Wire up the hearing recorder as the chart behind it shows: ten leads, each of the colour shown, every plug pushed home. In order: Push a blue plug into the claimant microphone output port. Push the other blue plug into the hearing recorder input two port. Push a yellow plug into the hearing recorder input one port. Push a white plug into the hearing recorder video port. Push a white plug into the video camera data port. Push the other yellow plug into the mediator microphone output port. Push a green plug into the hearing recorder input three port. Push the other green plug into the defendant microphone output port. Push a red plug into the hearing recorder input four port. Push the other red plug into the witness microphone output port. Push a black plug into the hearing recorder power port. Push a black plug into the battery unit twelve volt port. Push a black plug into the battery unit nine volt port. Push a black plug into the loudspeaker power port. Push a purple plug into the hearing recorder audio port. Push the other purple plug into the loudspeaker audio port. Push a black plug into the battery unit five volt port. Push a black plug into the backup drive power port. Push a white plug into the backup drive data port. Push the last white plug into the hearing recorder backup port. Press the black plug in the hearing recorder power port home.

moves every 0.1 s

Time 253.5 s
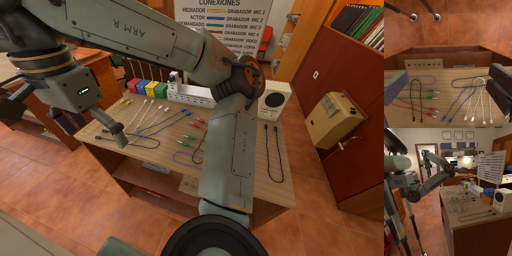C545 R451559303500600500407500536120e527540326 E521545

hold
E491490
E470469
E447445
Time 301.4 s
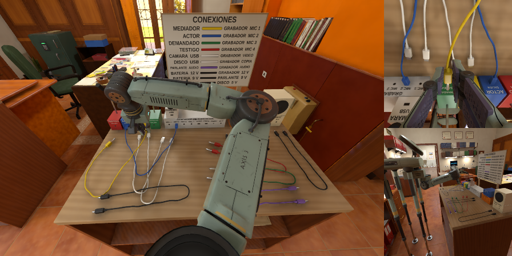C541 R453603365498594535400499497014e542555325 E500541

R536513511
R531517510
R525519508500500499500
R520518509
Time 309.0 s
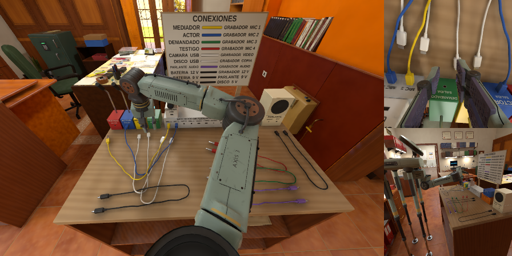C541 R450609376497598519401500483028e536561330 E500541

R485504497497498500500
R490502498498498500500
R495501499
hold
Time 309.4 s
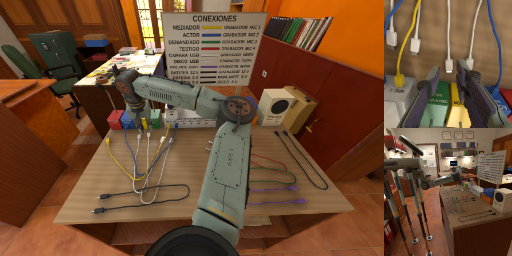C541 R447610376497599517402500481028e532562332 E500541

hold
hold
R500502500
R499504501
R499509502499499500500
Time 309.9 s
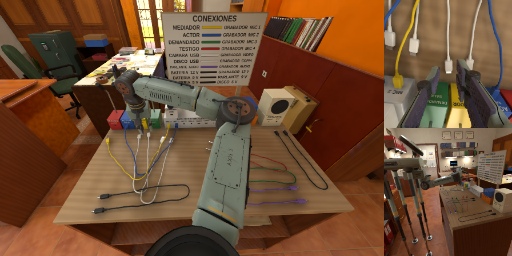C541 R447611376497599517402500481028e532562332 E500541

R499513502498498500500
R500517502498498500500e499506502
R500519502499498500500
R500518501499499500500
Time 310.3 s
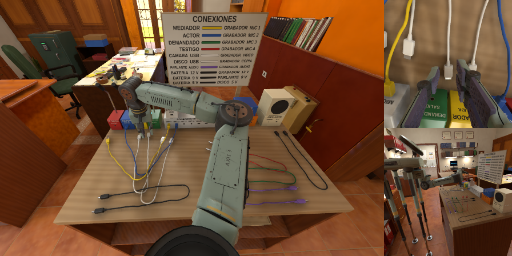C541 R446619377496599514402500478028e531565333 E500541

R499517500
R499511501
R500507501
R500503500
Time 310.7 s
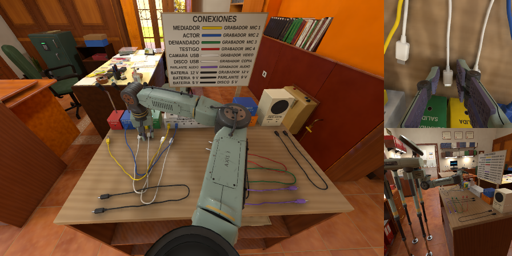C541 R446623377497599514402500478028e531568333 E500541

hold
hold
R500501500500500500482
hold
hold
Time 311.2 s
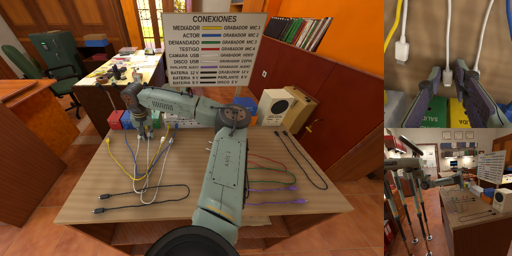C541 R446623377496599514402499478020e531569333 E500541

hold
R500500500
hold
hold
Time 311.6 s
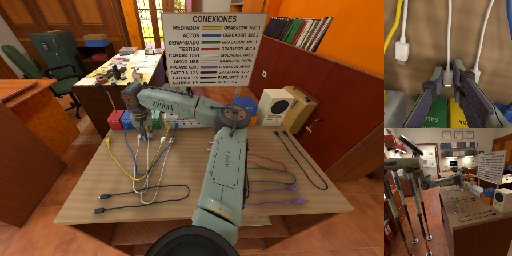C541 R446623377496599514402500478016e531568333 E500541

hold
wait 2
R500497500
R500492499
R500485498
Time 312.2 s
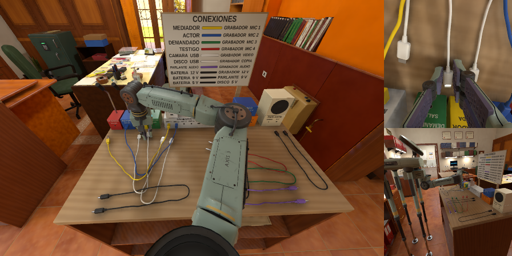C541 R446621376496599514402499478016e531568333 E500541

R501480498e499487498
R504473497
R507468496500502500500
R516471496500504500500
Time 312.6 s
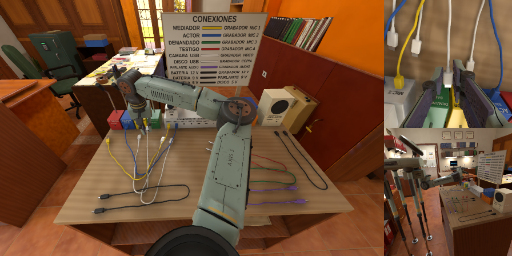C541 R448610375496599514402499480016e532562332 E500541

R525477496499506499500
R533483497499508500500e523489487
R534486497499508500500
R537490497500507500500
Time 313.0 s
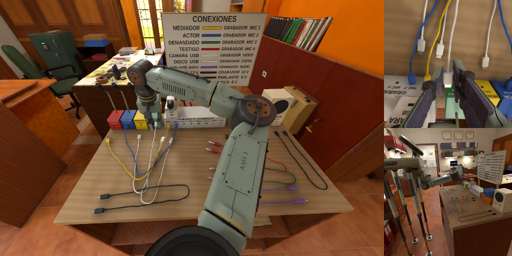C541 R461603374498599514400499490016e541558327 E500541

R538494497500505500500
R542499498500503499500e530501482
R543502500
R543503500499501500500
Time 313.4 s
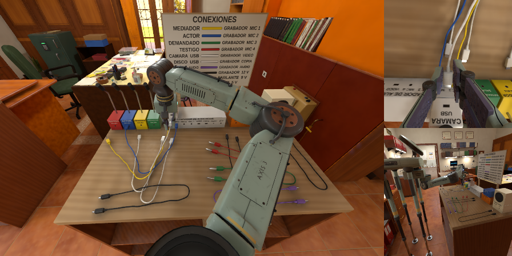C541 R479602373499599514400500494016e554559319 E500541

R541504500e527506480
R540504501
R540505502
R538509505
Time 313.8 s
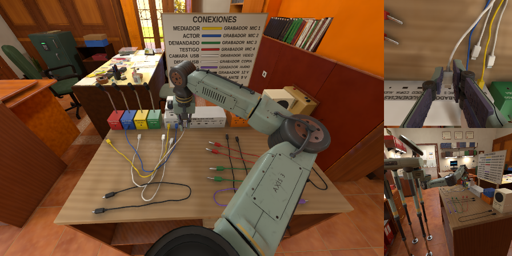C541 R496604374498599514400499494016e564563311 E500541

R535513508e516508485
R530516510
R525517511
R518517511
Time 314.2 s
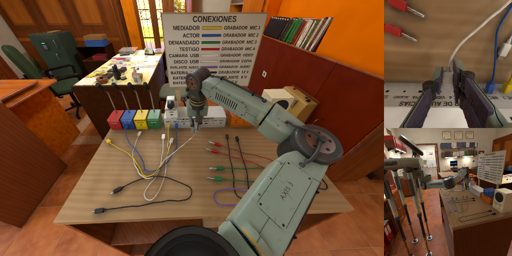C541 R507611378498599513400499494016e570567306 E500541

R514515512
R510512513
R506509514
R503506512
